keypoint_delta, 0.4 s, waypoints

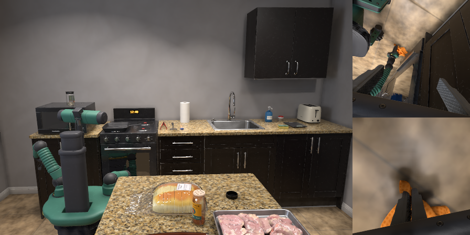R -447 1527 2256, -1 100 0, -80 -1 61, 5. L -1063 947 2191, 65 72 25, -36 0 93, 110. Base. Camera 1544, 0 20 98, 100 1 0

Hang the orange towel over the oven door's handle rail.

R503472493498499501505499496 L500500501501500499501499499 B500500500
